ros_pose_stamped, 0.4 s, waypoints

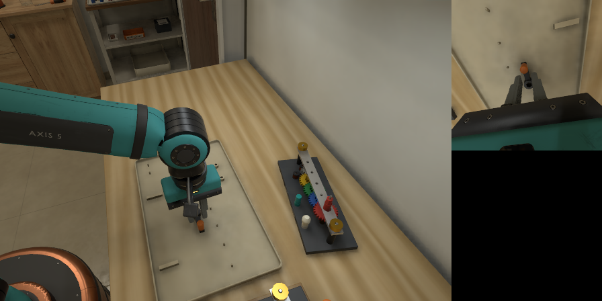R 655 17 840, 0 0 -100, -99 -17 0, 20. Camera 674 -363 1381, 10 72 -69, 98 -18 -4
pose: {position: {x: 0.6554, y: 0.0167, z: 0.8400}, orientation: {x: 0.765, y: -0.644, z: 0.002, w: 0.001}}
gripper: {position: 0.0203}

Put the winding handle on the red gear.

pose: {position: {x: 0.6561, y: 0.0164, z: 0.8175}, orientation: {x: 0.765, y: -0.644, z: 0.002, w: 0.001}}
gripper: {position: 0.0204}
